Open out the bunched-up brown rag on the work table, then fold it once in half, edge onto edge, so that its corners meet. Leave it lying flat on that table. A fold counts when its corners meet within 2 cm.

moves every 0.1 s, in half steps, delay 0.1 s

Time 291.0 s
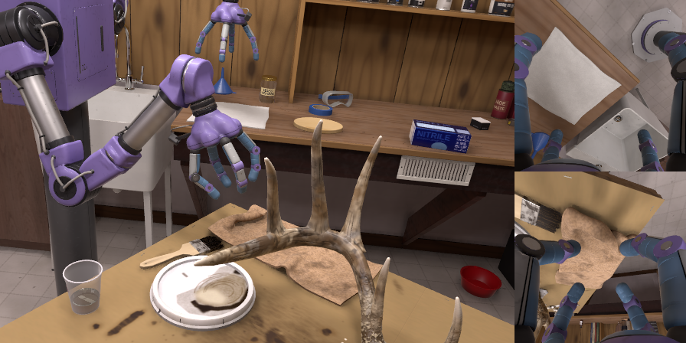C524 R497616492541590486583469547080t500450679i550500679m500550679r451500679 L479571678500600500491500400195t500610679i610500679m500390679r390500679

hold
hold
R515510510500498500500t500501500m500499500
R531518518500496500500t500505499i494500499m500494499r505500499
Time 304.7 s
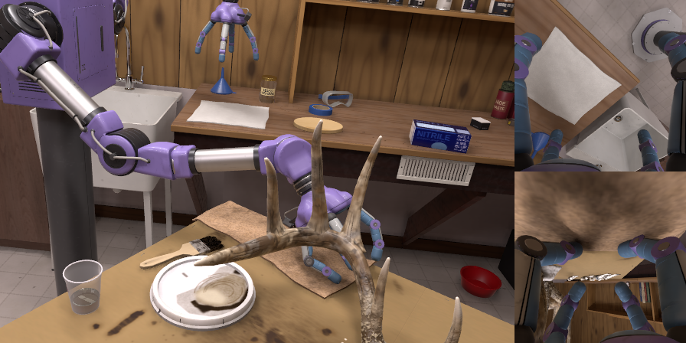C524 R566635444556567451582447522074t500453679i547500679m500547679r453500679 L479571678500600500491500400195t500610679i610500679m500390679r390500679

R510512488497500498500
Ri503499501
hold
hold
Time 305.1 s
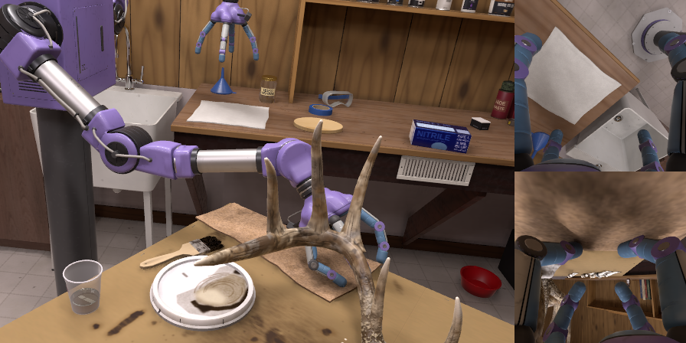C524 R568635442557566450582447523074t500453679i547500679m500547679r453500679 L479571678500600500491500400195t500610679i610500679m500390679r390500679

hold
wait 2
R493496507
R485480516t500495501
R472466529502498501500
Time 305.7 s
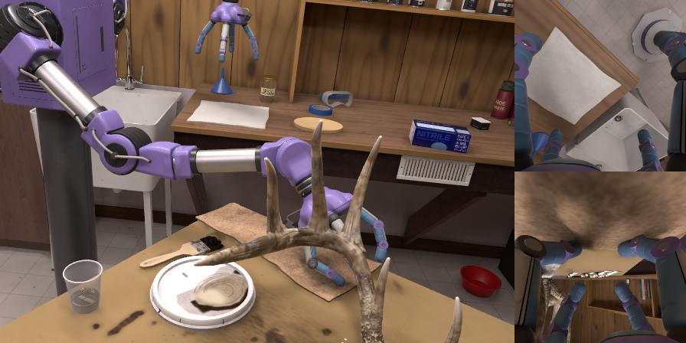C524 R566633444557566450582447523078t500449680i549499679m500547679r453500679 L480571678500600500491500400195t500610679i610500679m500390679r390500679

R461460542503498502500t500502499i499501500
R447472552506496506500t500504499
R436484559508492510500t500505499i498501499
R429490561508490513500
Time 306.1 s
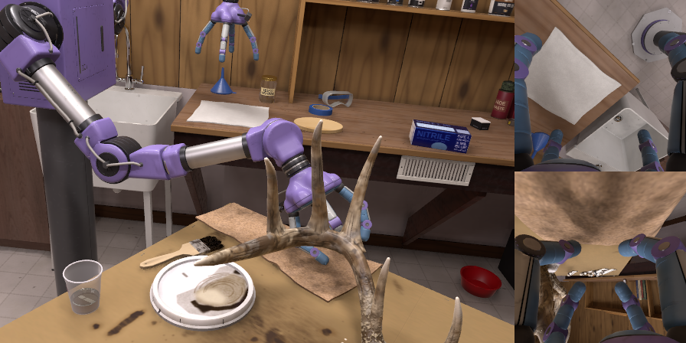C524 R556627455556569455583449524075t500452679i548500679m500547679r453500679 L480571678500600500491500400195t500610679i610500679m500390679r390500679

R428490563508492513500
R428490563508492513500
R428492563508490513500
R428496563508488513500
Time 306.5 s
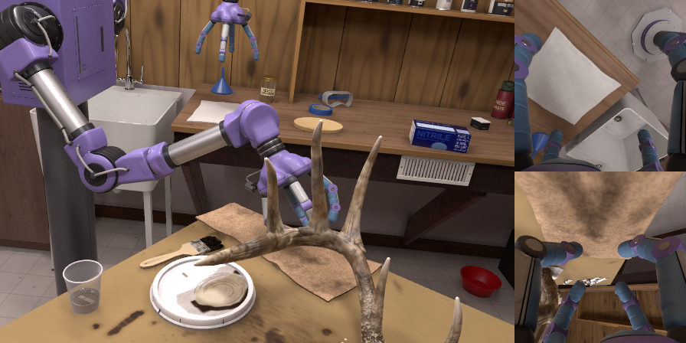C524 R540625468553576462585454527074t500453679i547500679m500547679r453500679 L479571678500600500491500400195t500610679i610500679m500390679r390500679

R429500566508488513500
R428502563508488513500
R428506563507486514500
R428508563506484513500
